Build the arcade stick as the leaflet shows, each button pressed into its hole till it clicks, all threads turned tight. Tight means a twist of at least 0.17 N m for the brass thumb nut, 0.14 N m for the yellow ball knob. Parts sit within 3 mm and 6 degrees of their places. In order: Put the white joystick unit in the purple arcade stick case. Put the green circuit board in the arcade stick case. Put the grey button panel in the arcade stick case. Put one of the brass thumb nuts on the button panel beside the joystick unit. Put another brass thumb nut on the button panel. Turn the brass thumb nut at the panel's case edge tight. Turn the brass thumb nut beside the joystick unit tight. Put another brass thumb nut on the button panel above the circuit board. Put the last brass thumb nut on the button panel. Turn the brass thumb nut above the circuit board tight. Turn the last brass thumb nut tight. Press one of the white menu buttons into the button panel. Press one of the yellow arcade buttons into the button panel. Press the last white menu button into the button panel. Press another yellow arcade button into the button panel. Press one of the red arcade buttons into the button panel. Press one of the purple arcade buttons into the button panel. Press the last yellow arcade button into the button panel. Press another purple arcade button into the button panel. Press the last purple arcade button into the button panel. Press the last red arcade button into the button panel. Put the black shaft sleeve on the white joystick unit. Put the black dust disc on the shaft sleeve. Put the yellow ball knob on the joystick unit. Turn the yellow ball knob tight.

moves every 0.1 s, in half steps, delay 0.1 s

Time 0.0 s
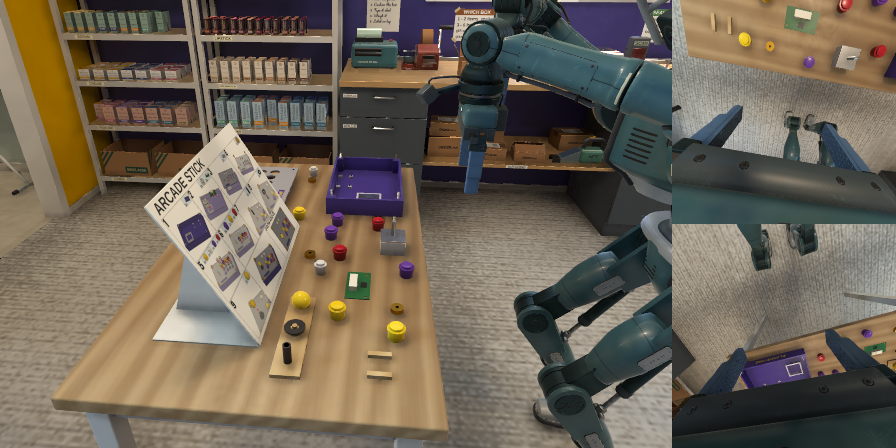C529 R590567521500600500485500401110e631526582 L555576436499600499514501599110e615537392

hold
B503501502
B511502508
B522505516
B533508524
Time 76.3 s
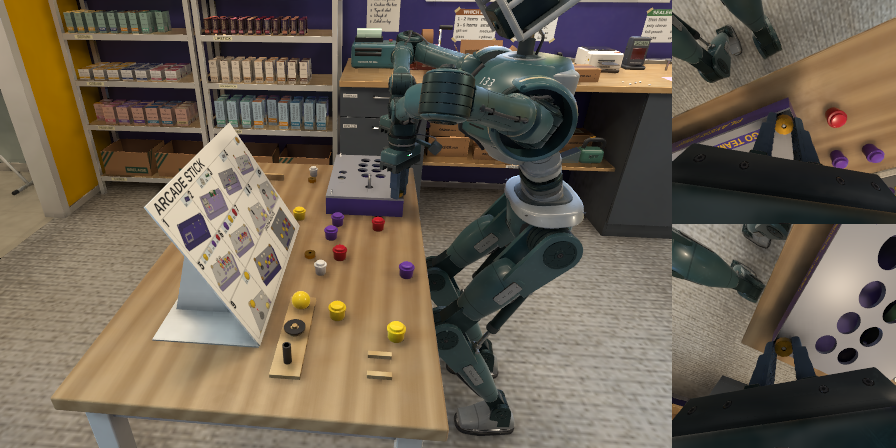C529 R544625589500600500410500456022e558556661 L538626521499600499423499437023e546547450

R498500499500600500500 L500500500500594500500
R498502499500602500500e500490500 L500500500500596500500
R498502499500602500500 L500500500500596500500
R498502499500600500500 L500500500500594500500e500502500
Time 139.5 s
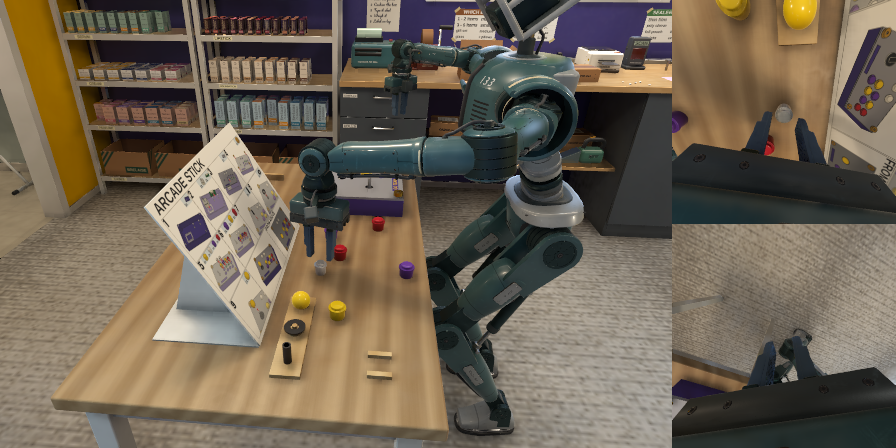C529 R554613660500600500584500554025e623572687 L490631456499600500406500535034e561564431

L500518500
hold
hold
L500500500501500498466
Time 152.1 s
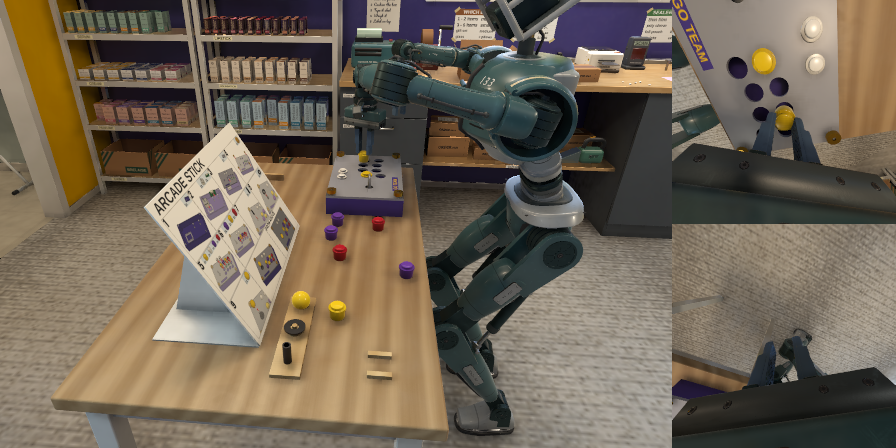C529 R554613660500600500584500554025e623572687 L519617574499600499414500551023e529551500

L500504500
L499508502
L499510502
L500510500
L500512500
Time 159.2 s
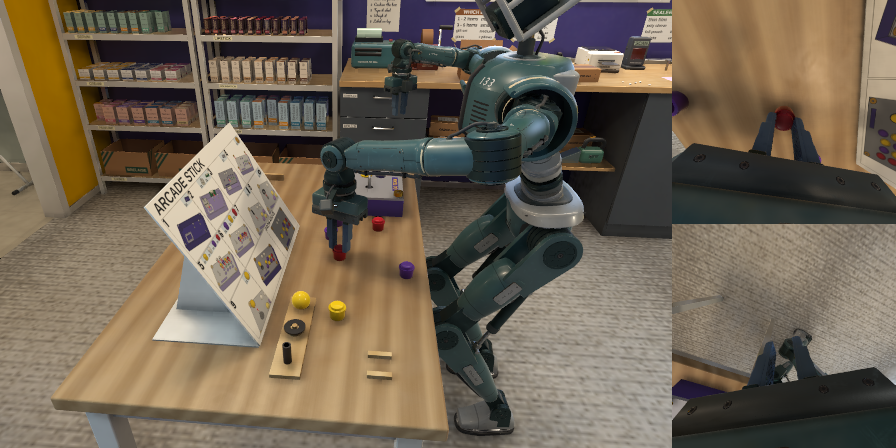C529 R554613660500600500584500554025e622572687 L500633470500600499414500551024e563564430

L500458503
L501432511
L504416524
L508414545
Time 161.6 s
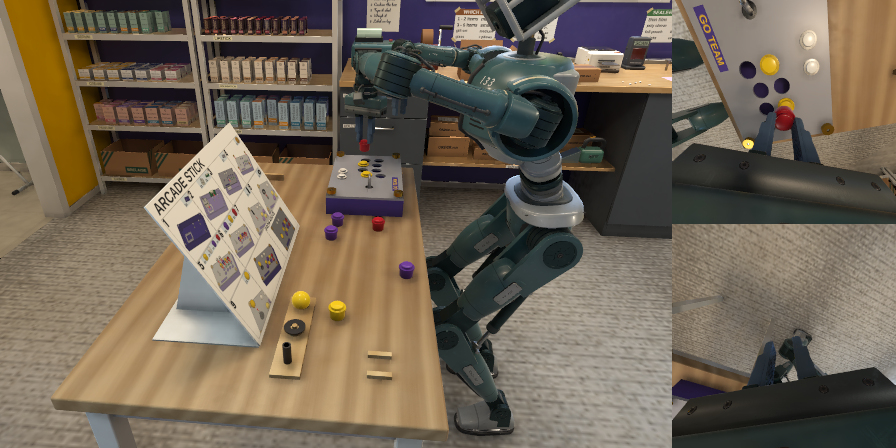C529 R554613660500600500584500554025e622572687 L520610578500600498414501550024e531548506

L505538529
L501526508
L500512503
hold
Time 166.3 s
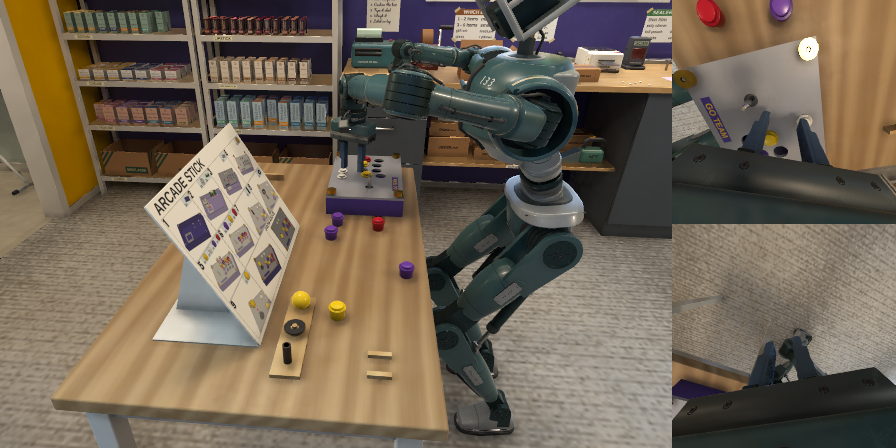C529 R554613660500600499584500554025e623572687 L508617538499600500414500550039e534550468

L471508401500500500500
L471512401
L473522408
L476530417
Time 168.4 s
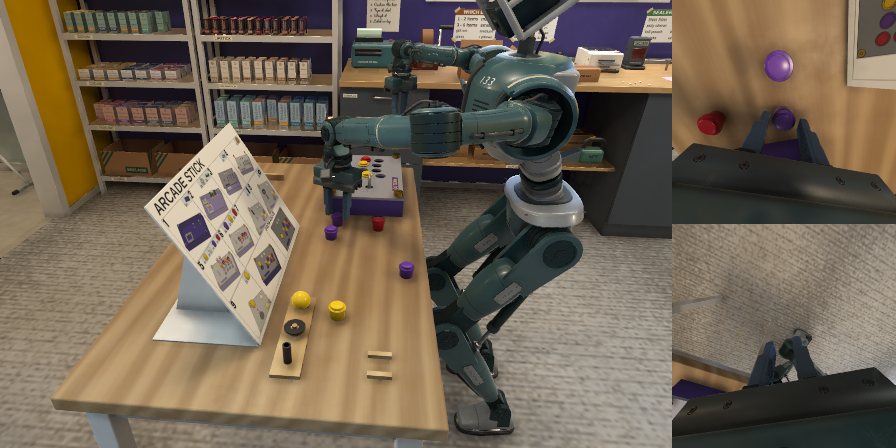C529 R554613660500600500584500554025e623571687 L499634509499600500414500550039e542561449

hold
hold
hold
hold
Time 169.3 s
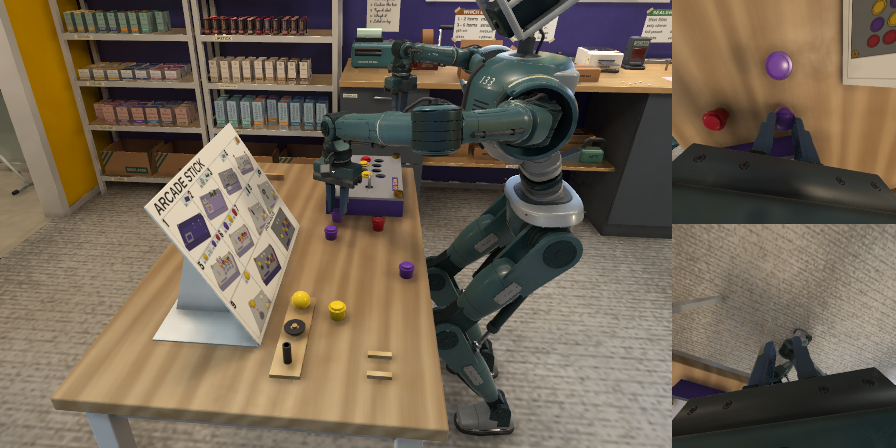C529 R554613660500600500584500554025e623572687 L499628509499600500414499550024e543557449

L514416547e493460525
L522430569e483462540
L529450586
L533466594
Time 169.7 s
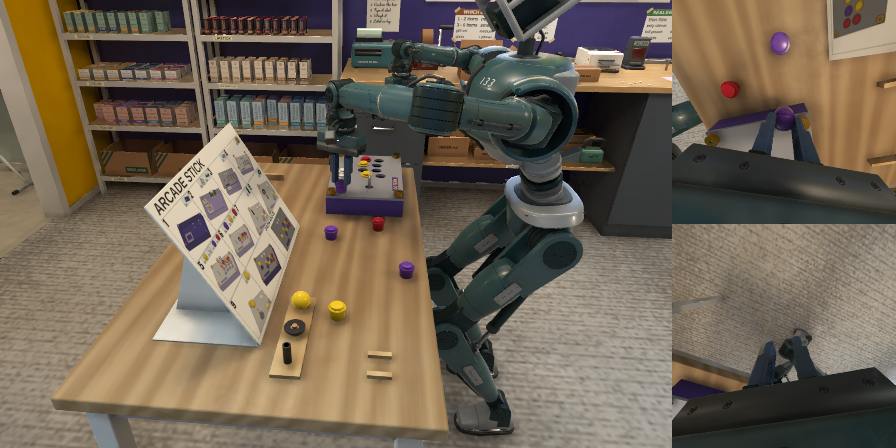C529 R554613660500600500584500554025e622572687 L503611521499600499414499550024e540549457

L533484600
L532494602
L534502603
L534508603e479488585
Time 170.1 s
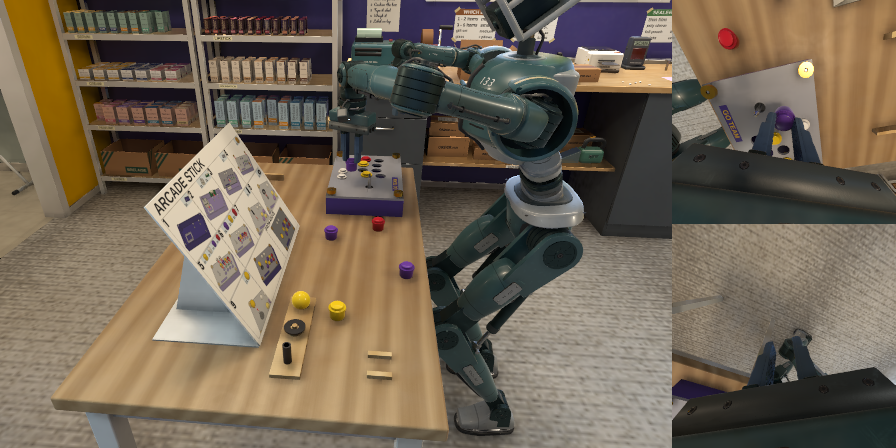C529 R554613660500600500584500554025e622572687 L510608542499600499414500550024e534546473

L533520597
L529528586
L520534559
L511532531
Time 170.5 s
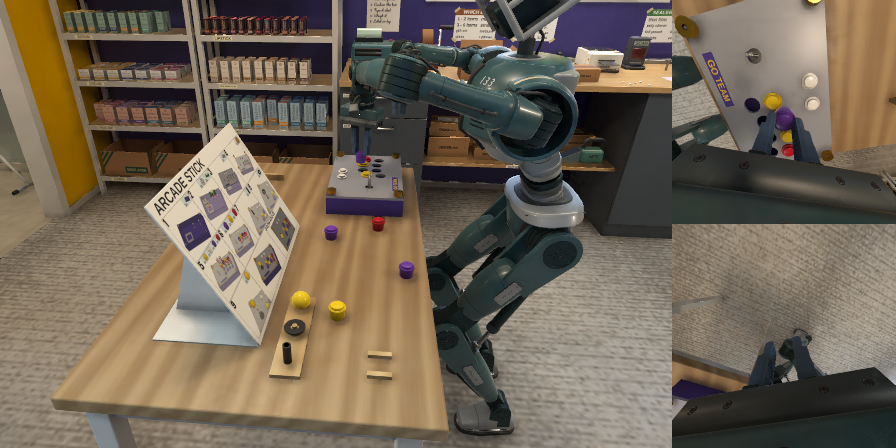C529 R554613660500600500584500554025e622572687 L517613562499600499414500550024e530547490

L503522512
L502510504
L502504501
L500502500
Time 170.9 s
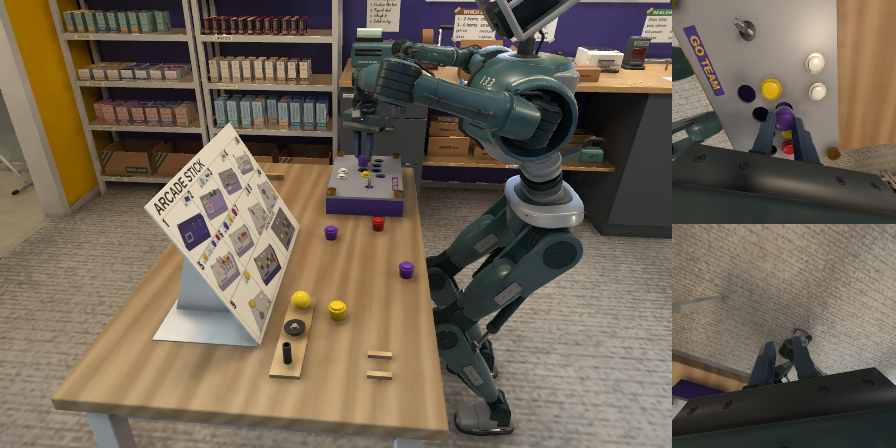C529 R554613660500600500584500554025e622572687 L518617565499600500414499550024e530549491

hold
hold
hold
L500502500
L500506500
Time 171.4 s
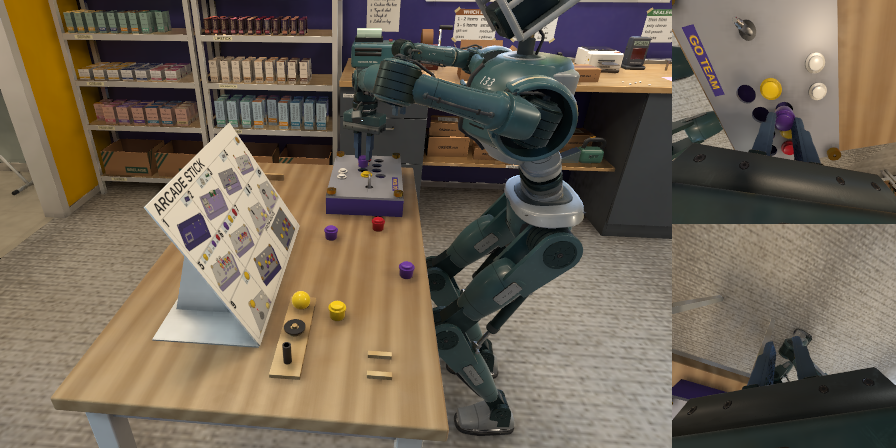C529 R554613660500600500584500554025e623572687 L518617565499600500414499550024e530549491

L500510500
L500512500
L501512498
L501512498
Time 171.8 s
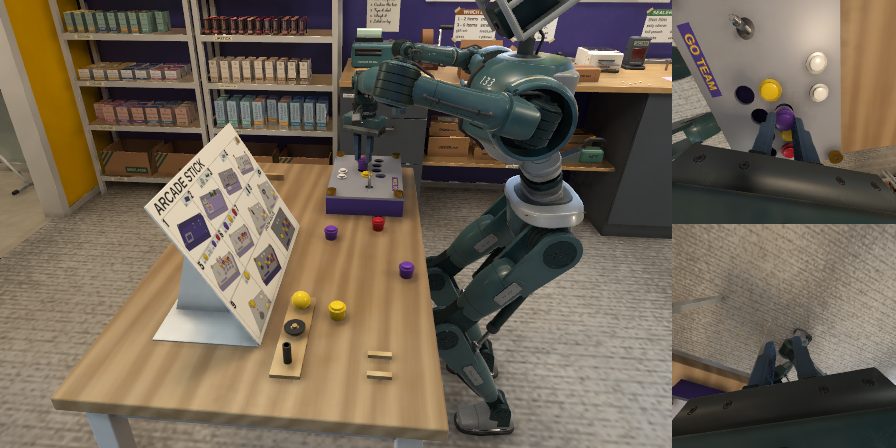C529 R554613660500600500584500554025e623572687 L518619565499600500414500550024e529550491

L498510499
L500510500
L500510500
L500512500
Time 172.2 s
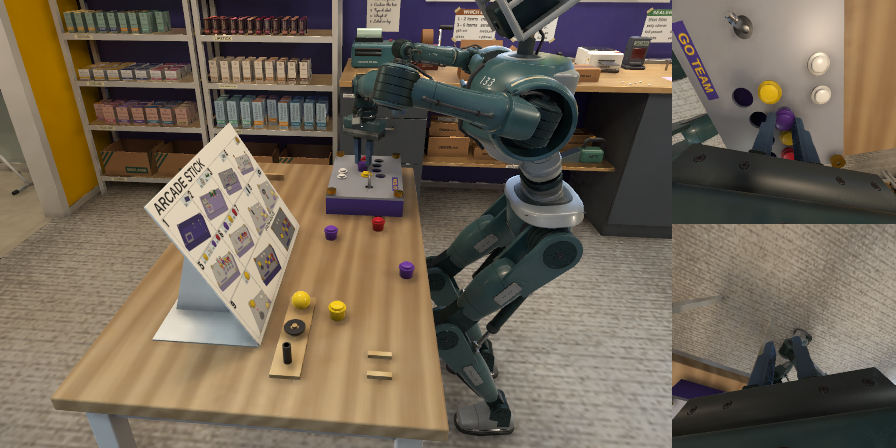C529 R554613660500600500584500554025e623572687 L518622565499600500414499550024e529551491

L500512500
L500512500
L500510500
L500510500
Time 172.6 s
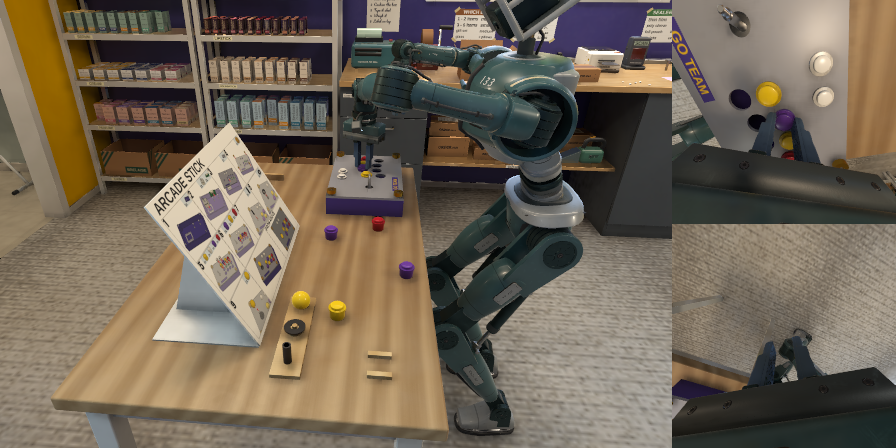C529 R554613660500600500584500554025e623572687 L518624565499600500414499550024e529552492

L500512500
L500512500
L500514500
L501514498498500499500
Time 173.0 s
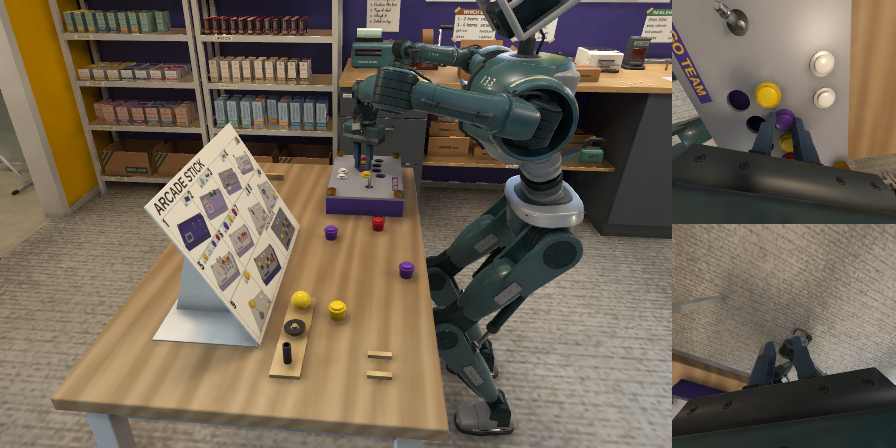C529 R554613660500600500584500554025e623572687 L518625565499600500414499550024e529553492

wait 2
L501506498498500499510
L501502498498500499505
L501500498
hold
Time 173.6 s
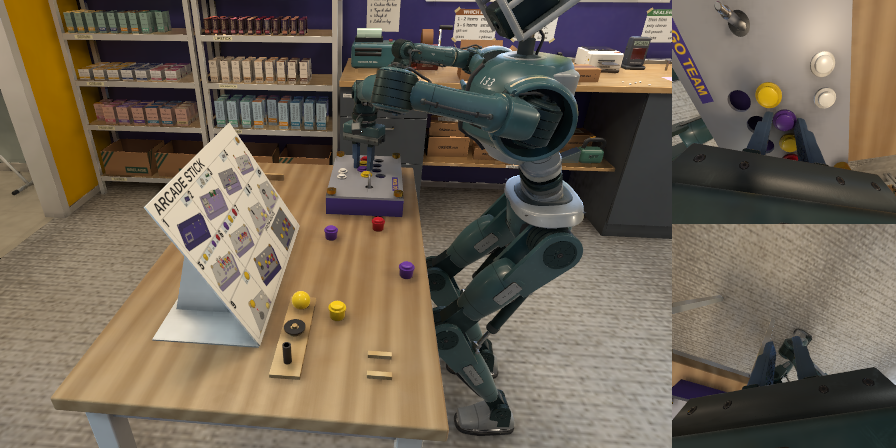C529 R554613660500600500584500554025e623572687 L518625565499600499414500550029e529553492

L500500500
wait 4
L500480500
L498460493
L494448465
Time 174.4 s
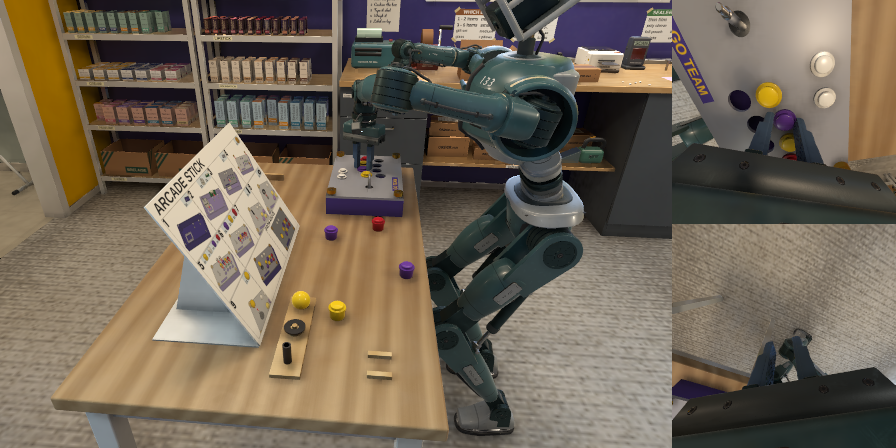C529 R554613660500600500584500554025e623572687 L518623564500600499414500550029e529552492

L492448433500500500510
L488460409
L485476399e526486406
L486488395e531494405
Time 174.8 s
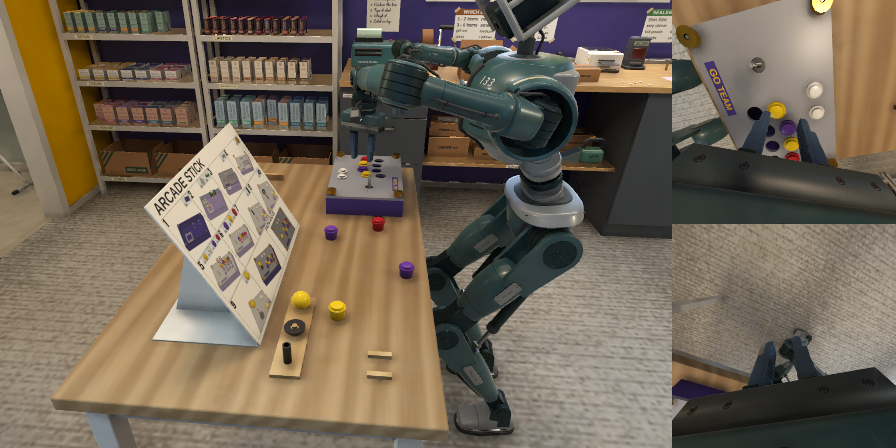C529 R554613660500600499584500554025e623572687 L516612549499600499414500550039e533547474

L486494395e536502406
L487498393e539510411
L486500395500500500500e544512415
L485500394e547516420
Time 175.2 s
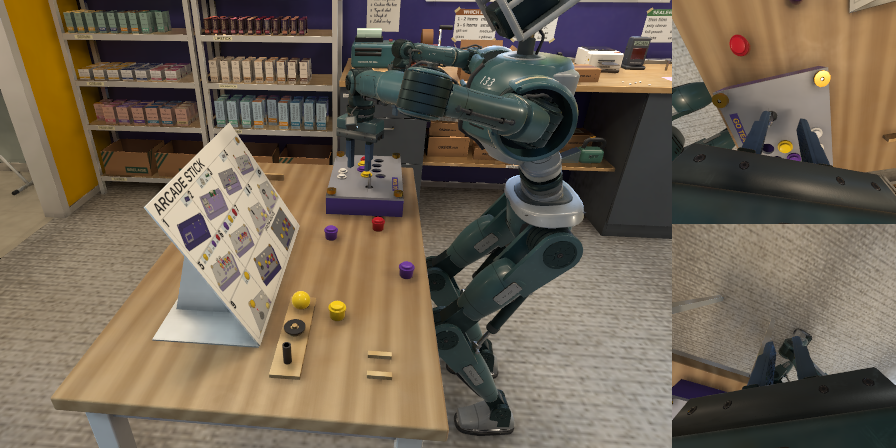C529 R554613660500600499584500554025e623572687 L513611526499600499414500550039e542548454

L485500394e551516426
L487502393e553518432
L487502393e554522438
L485500394e552522447
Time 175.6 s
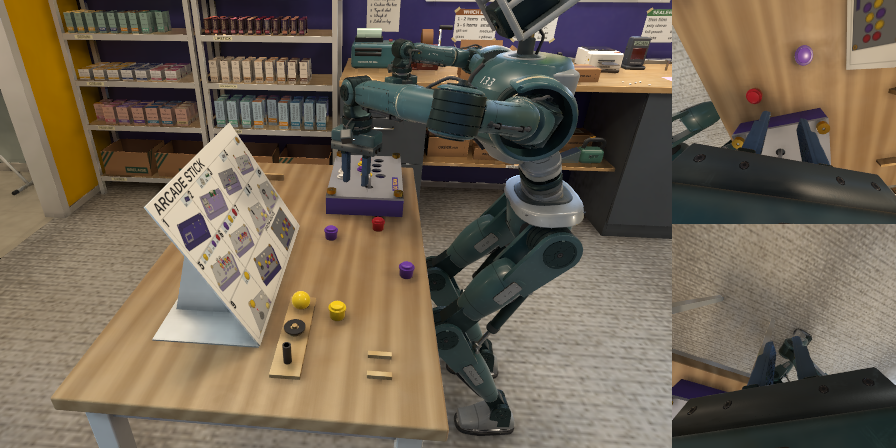C529 R554613660500600499584500554025e623572687 L510611503499600500414499550039e554552439

L485500394e551520454
L485500394e549520460
L487500393e548518464
L486500392
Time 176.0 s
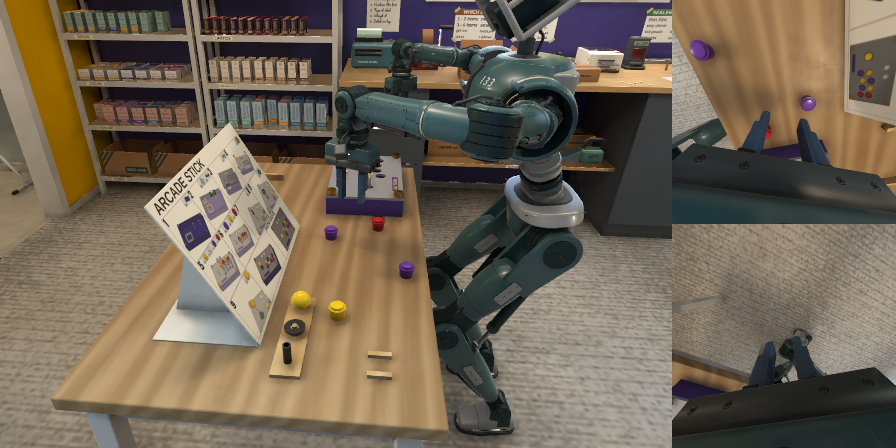C529 R554613660500600499584500554025e623572687 L506611480500600500414500550039e565557429

L485500394
L485502394
L485502394
L486504392
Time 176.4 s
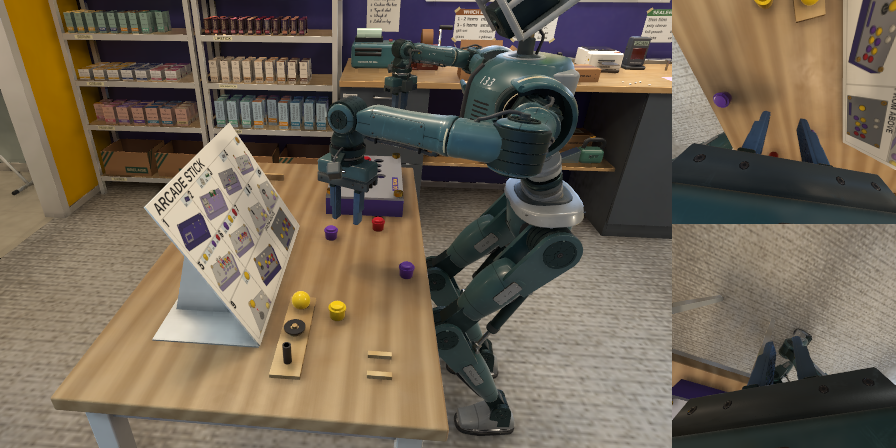C529 R554613660500600499584500554025e623572687 L503611457500600500414500550039e573561425

L487508393
L486516395
L485524399e504504498
L488538412e497504500
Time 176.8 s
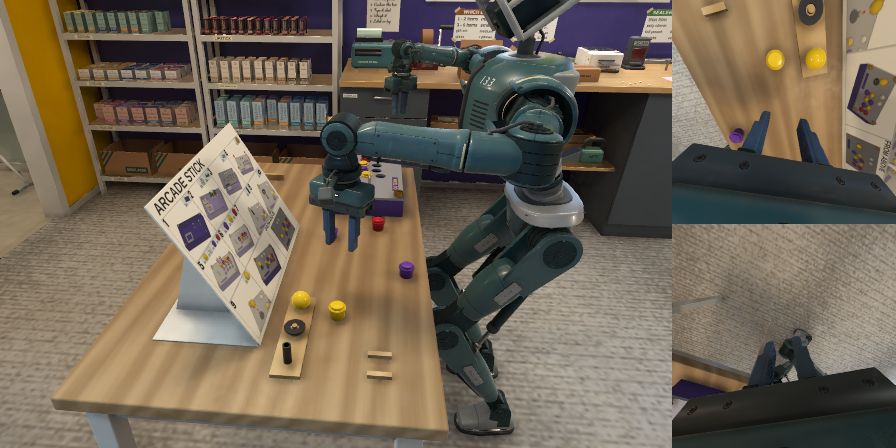C529 R554613660500600500584500554025e623572687 L500614434500600500414500550039e575563424

L490548429e493506502
L493550457e493508502
L498542480
L499526494
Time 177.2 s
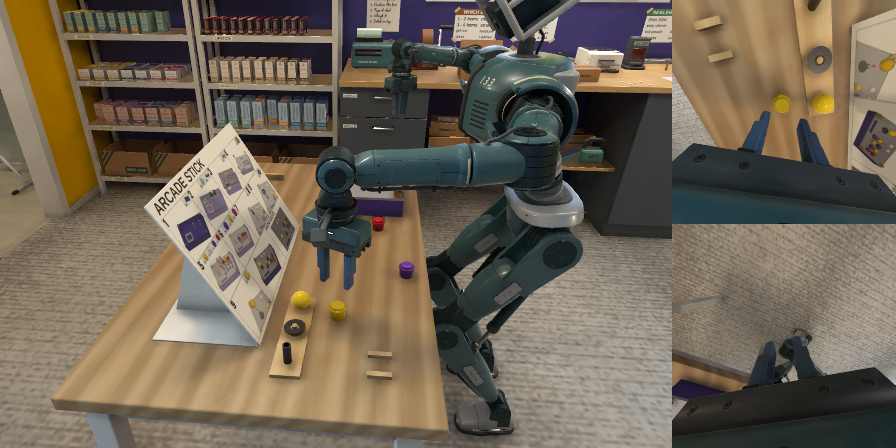C529 R554613660500600500584500554025e623572687 L498623421500600500414500550039e574564424

L500512497
hold
hold
hold
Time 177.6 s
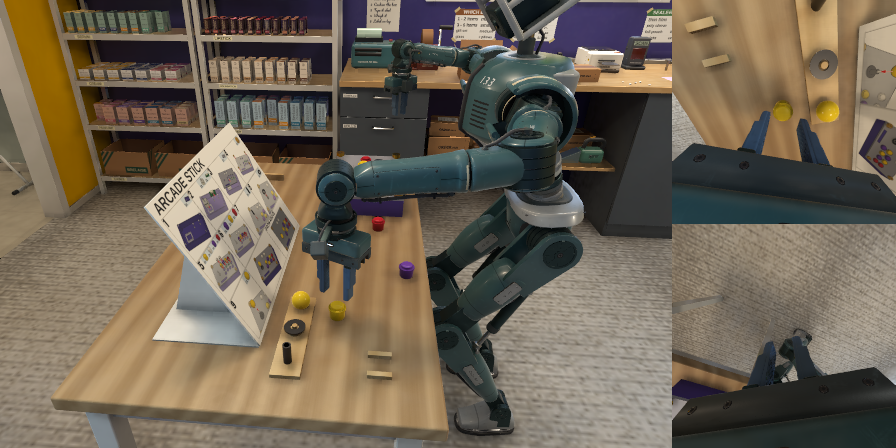C529 R554613660500600500584500554025e623572687 L498626420500600500414500550039e574565424

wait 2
L500516500
L502530501
L502536501
L502532501
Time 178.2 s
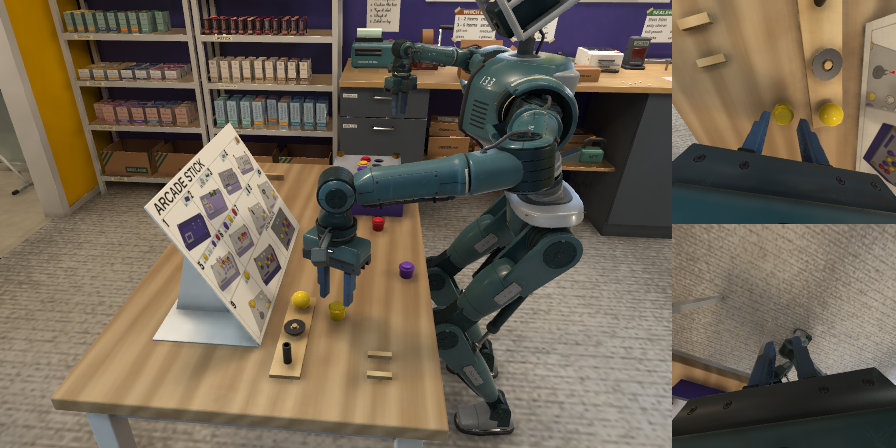C529 R554613660500600500584500554025e623572687 L499631420500600500414500550039e574566424

L501520498
hold
L500500500
L502500501500500500461
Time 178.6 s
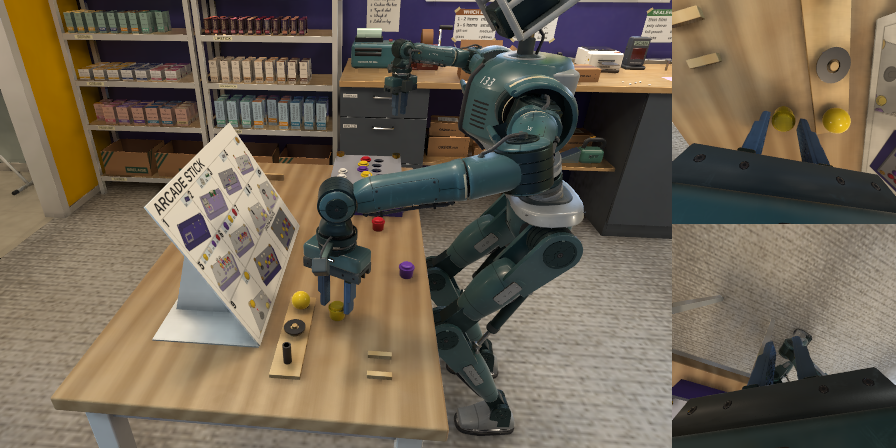C529 R554613660500600500584500554025e623572687 L499633420500600500414500550039e574566424

hold
L500498500
hold
hold
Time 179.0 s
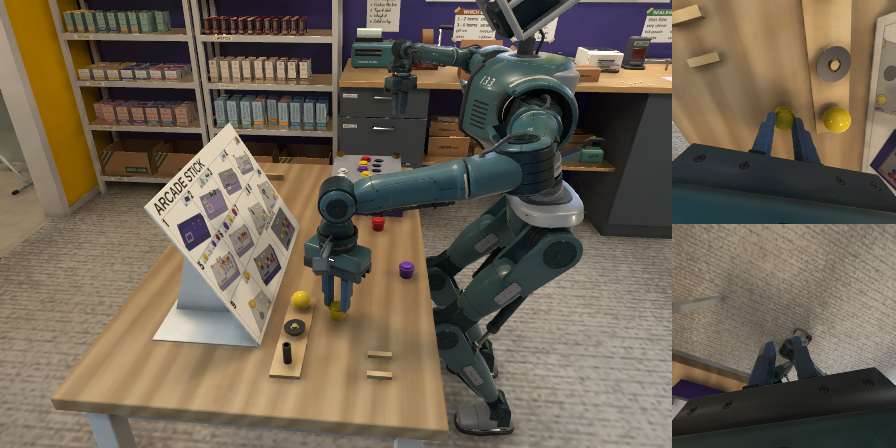C529 R554613660500600500584500554025e623572687 L499633420500600500414500550024e574566424

hold
L500482500
L499460502
L500434510
L503418522
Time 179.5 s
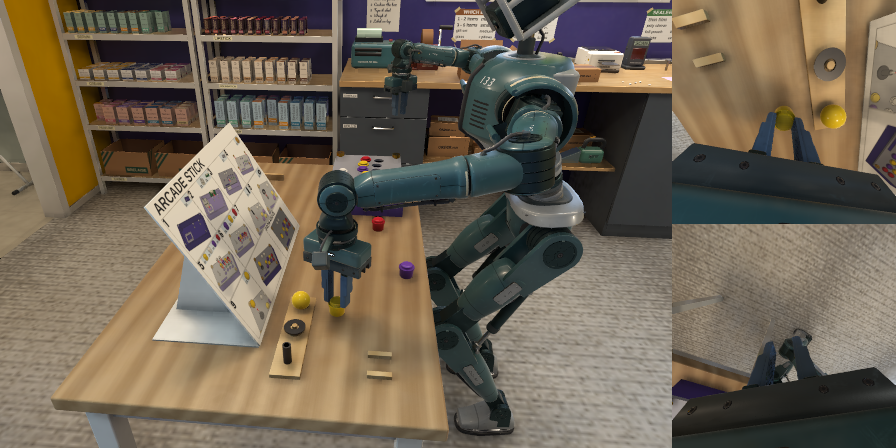C529 R554613660500600500584500554025e623572687 L499627421499600500414500550024e575565424

L509418543
L513426564
L515442581
L518458593e498482503
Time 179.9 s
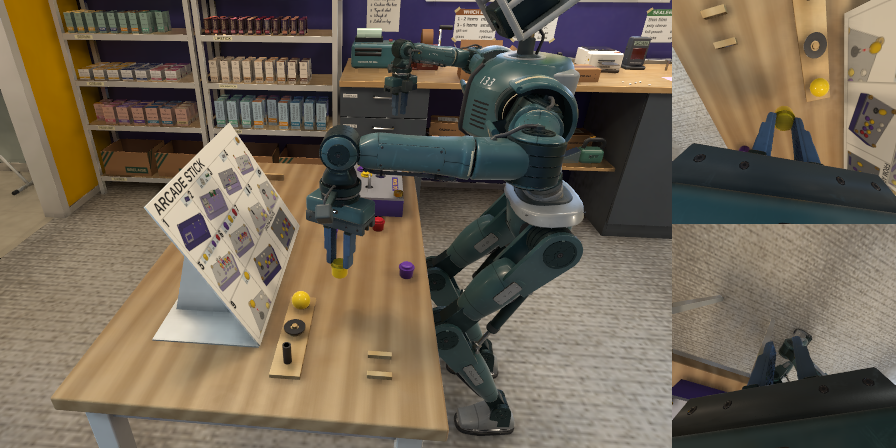C529 R554613660500600500584500554025e623572687 L501611431499600499414500550024e576562423

L520474600
L521484603
L520494604
L520500604
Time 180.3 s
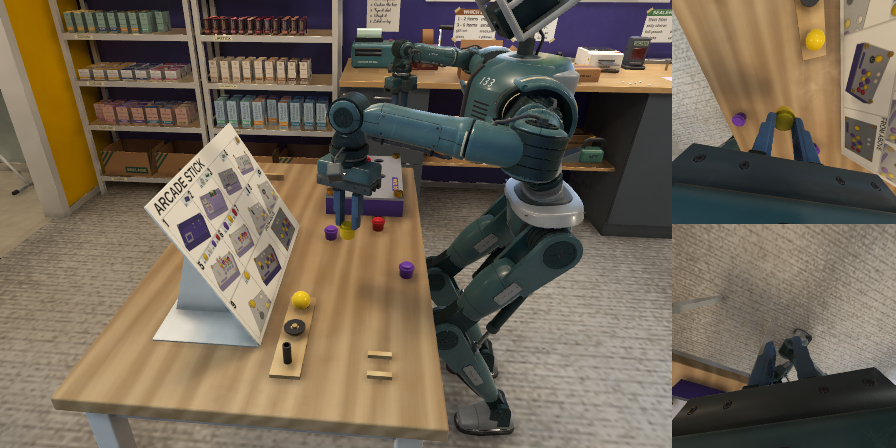C529 R554613660500600500584500554025e622572687 L505605453499600499414500550024e574560424

L522500604
L522500604
L520500604e464474523
L521500603
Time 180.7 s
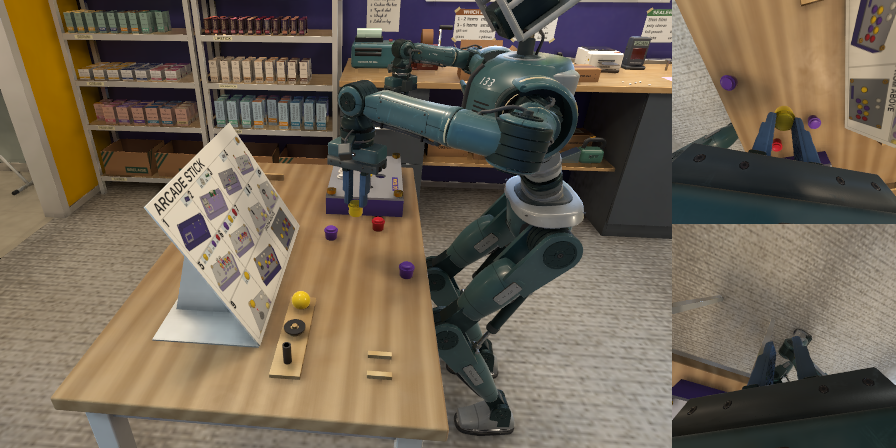C529 R554613660500600500584500554025e622572687 L510605475499600499414500550024e567556429

L521500603
L521500603
L522500604
L521500603e447472555
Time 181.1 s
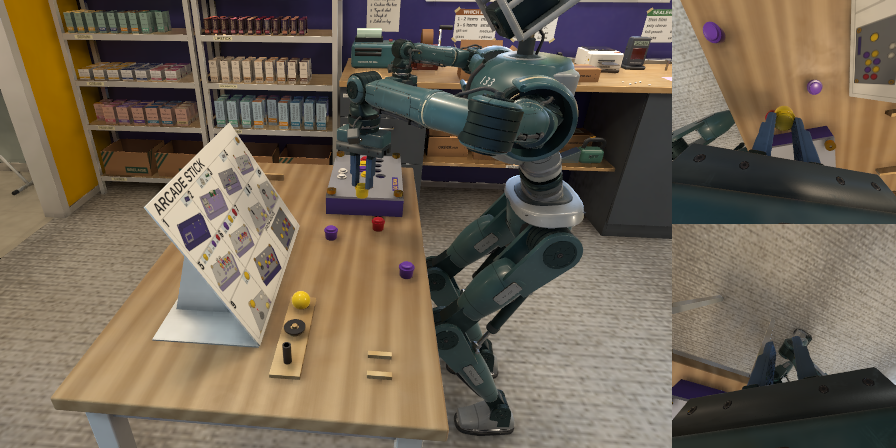C529 R554613660500600500584500554025e622572687 L514605498499600499414500550024e556551437

L521500603e448468563
L521498603
L521498603
L521500603
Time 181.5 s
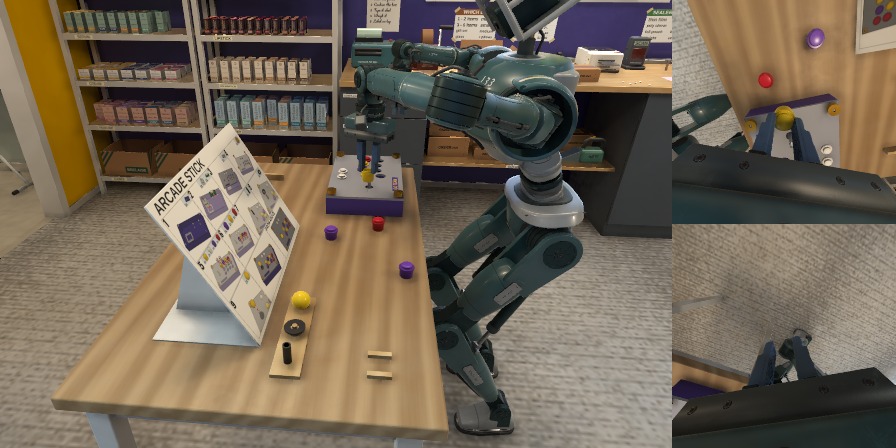C529 R554613660500600500584500554025e622572687 L519605520499600499414500550024e545545452

L521502603
L521504603e462482590
L521508603e467486594
L520514600e471494595
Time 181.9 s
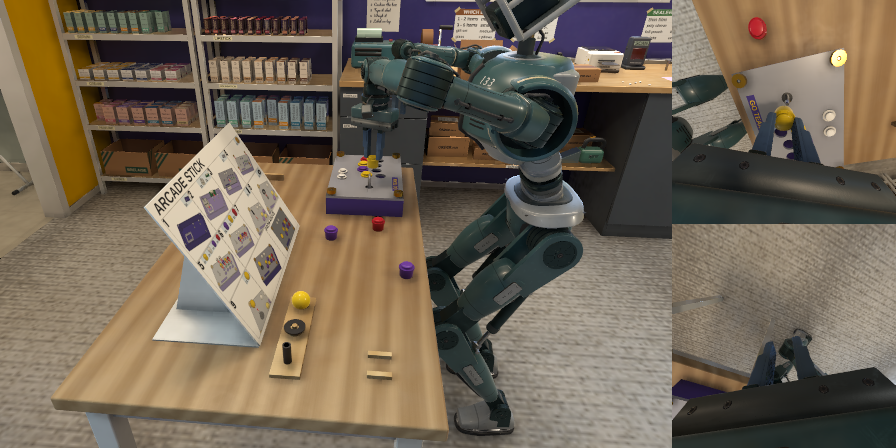C529 R554613660500600500584500554025e622572687 L524606542499600499414500550024e536542472

L520526594e475504590
L517536585
L511540554
L505536527
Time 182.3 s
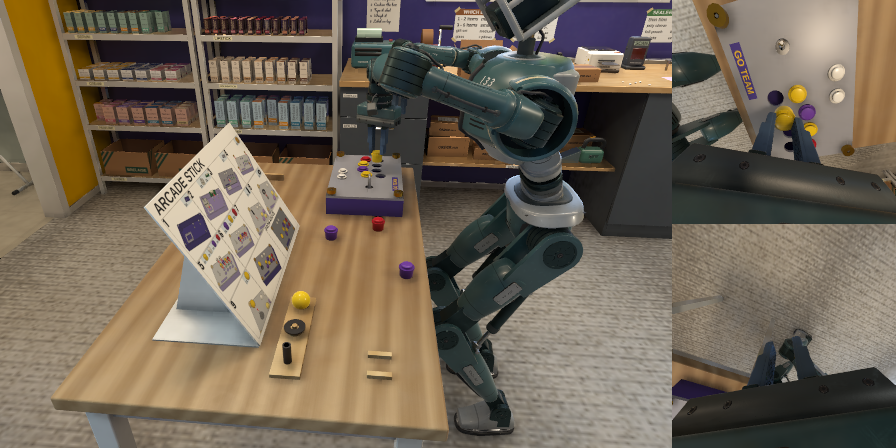C529 R554613660500600500584500554025e622572687 L528612562499600499414500550024e531544489

L501522508
L500512503
hold
hold
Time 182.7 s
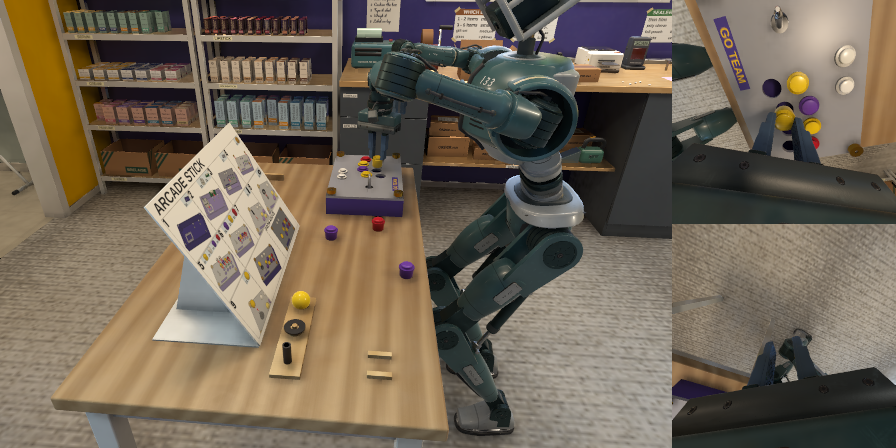C529 R554613660500600500584500554025e623572687 L528617564499600499414499550024e531546490

hold
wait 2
L500502500
L500506500
L498510499
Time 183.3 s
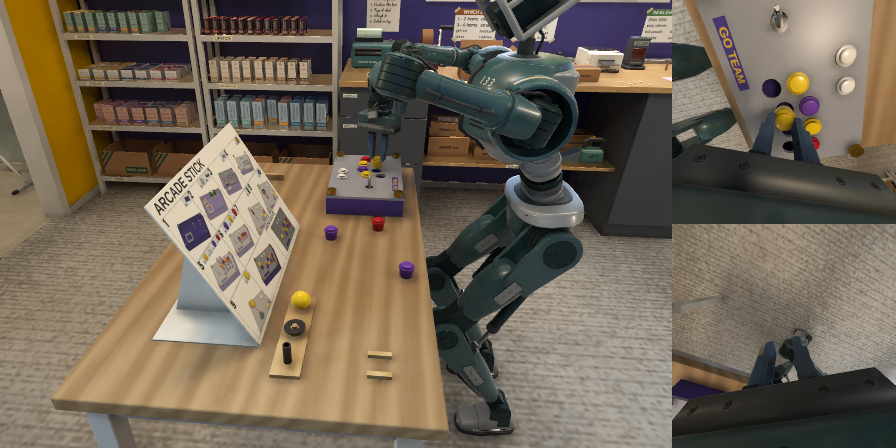C529 R554613660500600500584500554025e623572687 L528617564499600499414499550024e531546490

L498512499
L500510500
L500510500
L500512500
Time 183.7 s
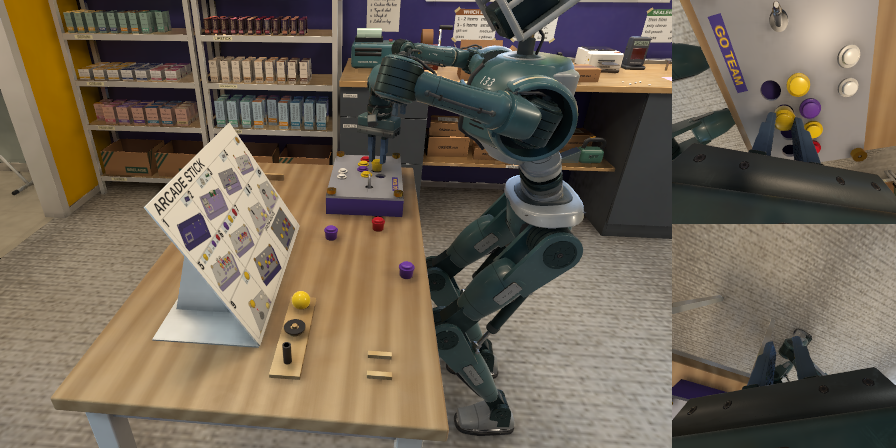C529 R554613660500600500584500554025e623572687 L528620564499600499414500550024e530547490

L500512500
L500510500
L500510500
L500512500
